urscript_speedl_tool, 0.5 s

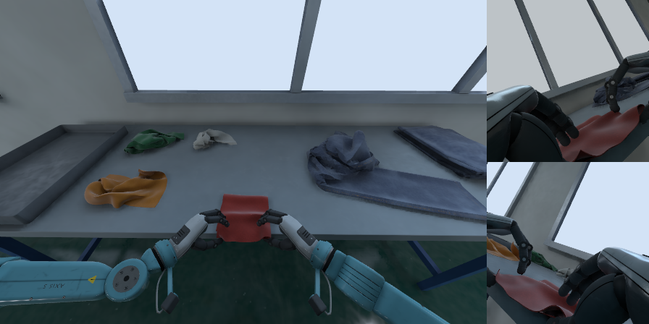R 60 445 228, -64 67 37, -31 -67 68, 28, tips 15 24 125, 21 68 125, 4 66 125. L -59 444 230, 65 67 37, -30 67 -68, 34, tips 15 -13 124, 21 -62 126, 4 -63 125. Base. Head 0 40. Camera 466, 0 64 77, 100 0 0

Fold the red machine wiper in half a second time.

speedl(in_tool([0.001, -0.010, -0.002, 0.00, 0.00, 0.00]), a=5) # right
rq_move(230) # right
set_thumb([0.000, 0.012, 0.000]) # right
set_index([0.000, -0.012, 0.000]) # right
set_middle([0.000, -0.012, 0.001]) # right
speedl(in_tool([-0.001, 0.010, -0.001, 0.00, 0.00, 0.00]), a=5) # left
rq_move(189) # left
set_thumb([0.000, 0.000, 0.000]) # left
set_index([0.000, 0.022, 0.000]) # left
set_middle([0.000, 0.017, 0.000]) # left
set_base([0.000, 0.000, 0.000])
set_head([0.00, 0.00])
